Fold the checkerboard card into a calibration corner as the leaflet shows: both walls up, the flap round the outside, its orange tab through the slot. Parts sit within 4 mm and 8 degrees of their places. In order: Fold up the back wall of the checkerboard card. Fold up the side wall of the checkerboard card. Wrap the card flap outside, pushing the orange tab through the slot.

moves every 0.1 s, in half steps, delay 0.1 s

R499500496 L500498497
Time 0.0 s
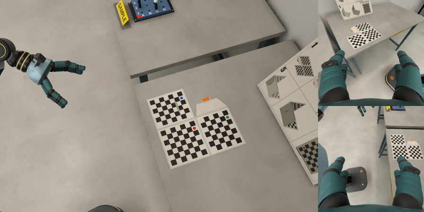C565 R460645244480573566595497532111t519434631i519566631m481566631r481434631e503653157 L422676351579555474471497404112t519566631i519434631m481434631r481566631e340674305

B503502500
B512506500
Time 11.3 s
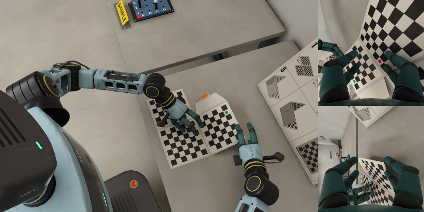C565 R564708317505551586523583449058t519463631i519537631m481541631r481463631e519683208 L522724331559568456446573541057t519537631i519463631m481463631r481538631e413684365

R448458496498486473500m500491499
R446462495500488475500m500491499
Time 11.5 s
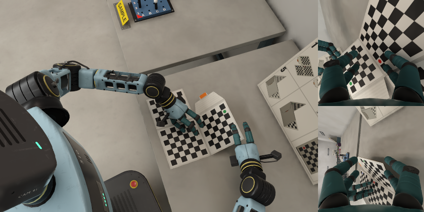C565 R560705316506551586532581450058t519463631i519537631m481540631r481463631e519682205 L522724331559568456446573541058t519537631i519463631m481463631r481538631e413684365

R455468486501490479500
R474480472500492483500m500492500 Lr500529496
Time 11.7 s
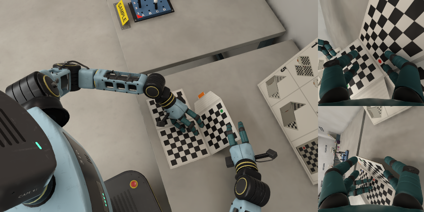C565 R556702315507551586539578450058t519463631i519537631m481538631r481463631e519681202 L521724331559568457446573541058t519537631i519463631m481463631r481538631e413685365

R500510466500492486500m500492500
R527556478500492486500m500500501
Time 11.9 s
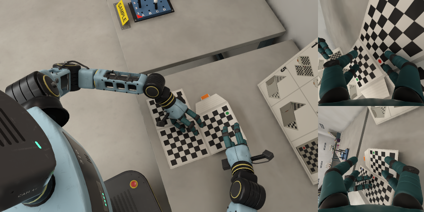C565 R554700313508551586544576451058t519463631i519537631m481533631r481463631e518681198 L521724331559568456446573541057t519537631i519463631m481463631r481538631e413685365

R540598497500492486500m500504501
R540624514498494487500m500506500
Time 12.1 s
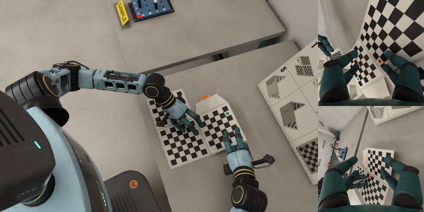C565 R556704311508550586548574453058t519463631i519537631m481532631r481463631e517681196 L521724331559568457446573541058t519537631i519463631m481463631r481538631e413685365

R529614519m500504500
R516578515
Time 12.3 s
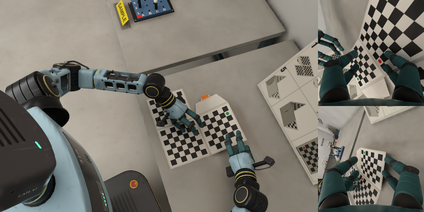C565 R560714312508550586551572454058t519463631i519537631m481535631r481463631e516683198 L521724331559568457446573541058t519537631i519463631m481463631r481538631e413685365

R506540508 Lt500531495
hold
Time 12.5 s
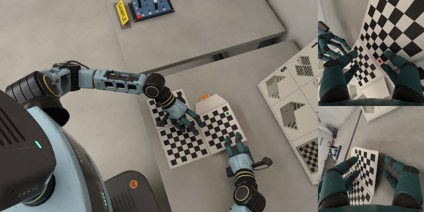C565 R561720312508550586552572454058t519463631i519537631m481536631r481463631e515684202 L521724331559568457446573541058t519537631i519463631m481463631r481538631e413685365

hold
hold
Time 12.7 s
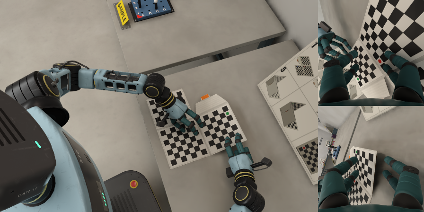C565 R561721312509550586552571453058t519463631i519537631m481536631r481463631e515685202 L521724331559568457446573541058t519537631i519463631m481463631r481538631e413685365

hold
Lr500528497
R500502506
R500502508
hold
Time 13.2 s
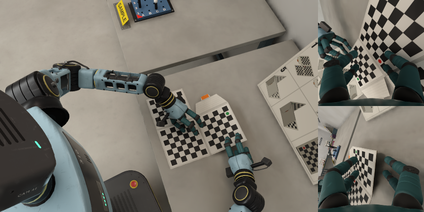C565 R561721312509550586552571453058t519463631i519537631m481536631r481463631e515685202 L521724331559568457446573541058t519537631i519463631m481463631r481538631e413685365

hold
hold
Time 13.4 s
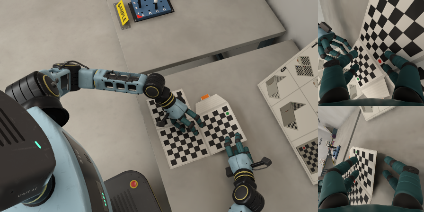C565 R561721313509550586552571453058t519463631i519537631m481536631r481463631e515685203 L521724331559568457446573541058t519537631i519463631m481463631r481538631e413685365

hold
R496502521500502503500
R489502540500502506500 Lt500530496
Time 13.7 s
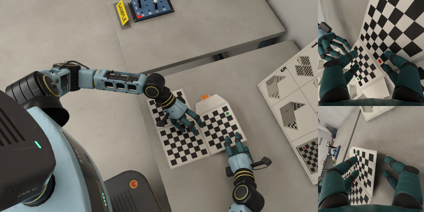C565 R561721313509550586552571453058t519463631i519537631m481536631r481463631e515685203 L521724331559568457446573541058t519537631i519463631m481463631r481538631e413685365

R485502555
R481498557499500501500 Lr500527497
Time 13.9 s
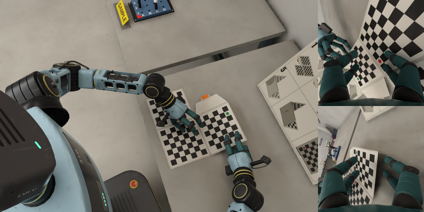C565 R561721315509550586551572453058t519463631i519537631m481536631r481463631e515685204 L521724331559568457446573541058t519537631i519463631m481463631r481538631e413685365

R475490540500490489500
R469480517500482477500
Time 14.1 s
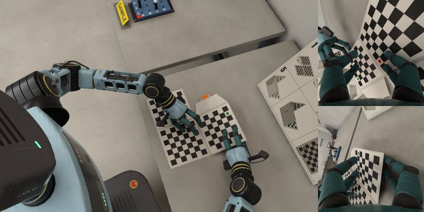C565 R559721319508550586550573453058t519463631i519537631m481536631r481463631e515686208 L521724331559568457446573541057t519537631i519463631m481463631r481537631e413685365

R465476499500474469500e510490476
R462478491498470465500
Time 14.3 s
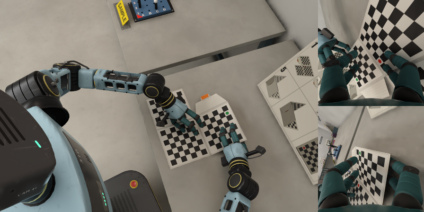C565 R557720322507550586555570455058t519463631i519538631m481536631r481463631e515686208 L521724331559568457446573541057t519537631i519463631m481463631r481537631e413685365

R460484486498468465500i500499500
R460490486498466465500
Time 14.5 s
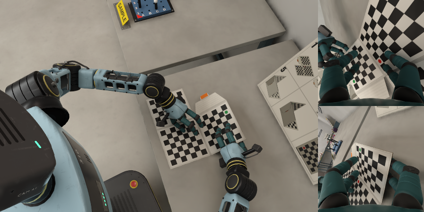C565 R554718321506549587565564459058t519463631i519538631m481536631r481463631e516685206 L521724331559568457446573541057t519537631i519463631m481463631r481537631e413685365

R460496483498466465500
R462500485500468463500
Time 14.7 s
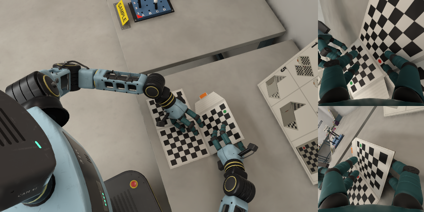C565 R551717319503550587574557465058t519463631i519538631m481536631r481463631e516684203 L521724331559568457446573541057t519537631i519463631m481463631r481537631e413685365

R462504482500468463500
R463508483498468465500
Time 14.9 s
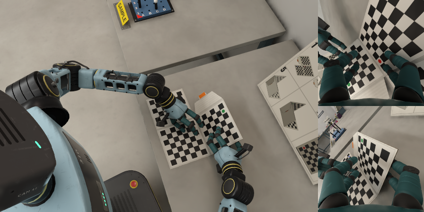C565 R548716318500550587583549472058t519463631i519538631m481536631r481463631e517683201 L521724331559568457446573541057t519537631i519463631m481463631r481537631e413685365

R463512483498468465500i500498500
R464516485498468465500
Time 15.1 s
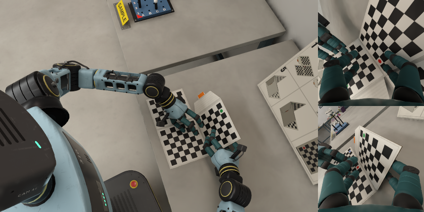C565 R544717316498550587590540480058t519463631i519538631m481536631r481463631e516683199 L521724331559568457446573541057t519537631i519463631m481463631r481537631e413685365

R467520485498468465500
R470522485498468465500
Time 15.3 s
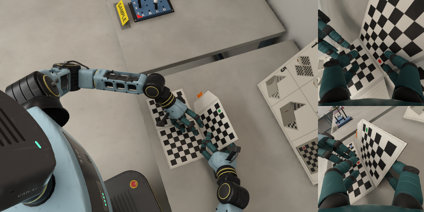C565 R542718314495551586594530487058t519463631i519538631m481536631r481463631e516682197 L521724331559568457446573541057t519537631i519463631m481463631r481537631e413685365

R473524485498468465500 Lr500526497
R474526486498468465500
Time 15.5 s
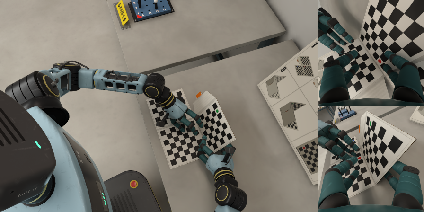C565 R539719313493552585598521496058t519463631i519538631m481536631r481463631e516682196 L521724331559568457446573541057t519537631i519463631m481463631r481537631e413685365

R479530488500466463500
R480530489500468466500
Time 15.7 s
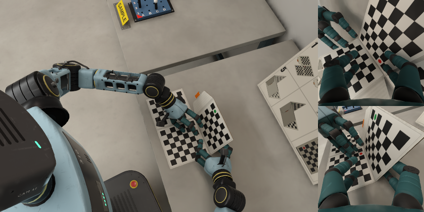C565 R537721311490553584599511505058t519463631i519538631m481536631r481463631e516682195 L521724331559568457446573541057t519537631i519463631m481463631r481537631e413685365

R487530493500478475500i500497501
R491528497
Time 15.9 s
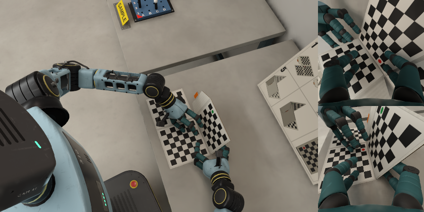C565 R535724310488554583599501514058t519463631i519538631m481536631r481463631e516682194 L521724331559568457446573541057t519537631i519463631m481463631r481537631e413685365

R496526501
R499520504499498499500 L493526501
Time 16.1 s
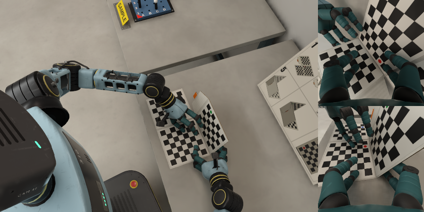C565 R534726309487554583598495518058t519463631i519537631m481536631r481463631e515682194 L521724331559568457446573541057t519537631i519463631m481463631r481537631e413685365

R500518503 L493498504
L489468511499502501500
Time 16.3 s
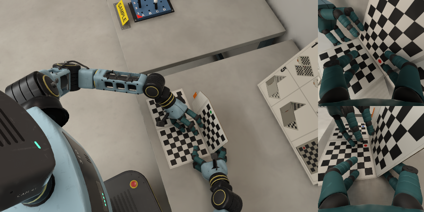C565 R534726309487554583598495519057t519463631i519537632m481536631r481463631e515682194 L521724331559568457446573541058t519537631i519463631m481463631r481538631e413685365

Ri500498499r500500501 L476450544493510496500t501528495r500524497
L463444581487518487500t500497499i500509499m500509499r500492500e458458534
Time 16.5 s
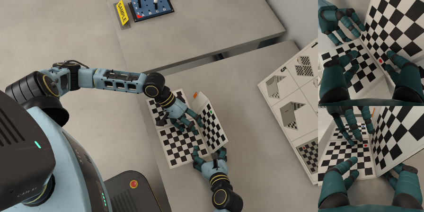C565 R534727309486554583598496519057t519463631i519537632m481536631r481463630e515682194 L521722331558568456445573541067t518547631i519463631m481463631r481547631e413684366

L453446608483524480500t500468499i500525494m500525494r500460497
L448454622481526479500t500452496i500540486m500540486r500441489
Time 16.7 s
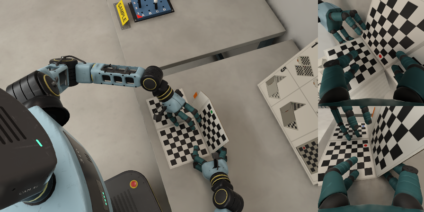C565 R534727310485555583598497519057t519463631i519536631m481536631r481462630e515682194 L518718336558566453448575541080t519561629i519464631m481464631r481558630e410681369

Rr500501502 L449466629481526479500t500461492i500539483m500539483r500448483
L451478631481524479500t500506502i500480504m500480504r500511502
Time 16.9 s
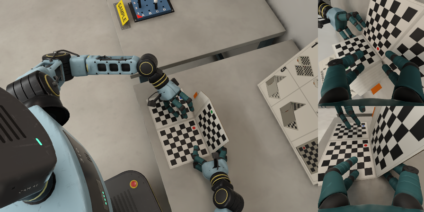C565 R534727310485555582598497520057t519463631i519536631m481536631r481463630e515682194 L514714345558561446455579541031t519531629i519483627m481483627r481526630e406677371

L456496625486518483500r500528507
Ri500499500 L459514616
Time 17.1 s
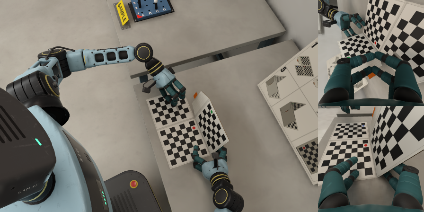C565 R534727309485555582598497520057t519463631i519537631m481536631r481463631e515682194 L510712355557555439462584540000t519516626i519499621m481495623r481509624e405676372

L464534605t500509501m500483502
L469546592
